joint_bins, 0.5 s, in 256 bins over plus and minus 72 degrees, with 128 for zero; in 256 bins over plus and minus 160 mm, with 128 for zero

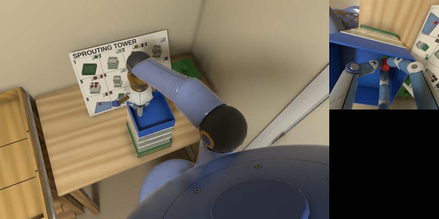R joints 13 2 25 115 -1 64 30, 405 71 228, 0 0 -100, 95 -30 0, 11, tips 0 -11 146, 13 7 146, -13 7 146. Torso joints 543. Base. Camera -35 242 1047, 42 -27 -86, -41 -91 9

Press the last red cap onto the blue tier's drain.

128 128 128 128 128 128 128 0 128 128 128 128 128 128 128 128 128 128 128 128 128
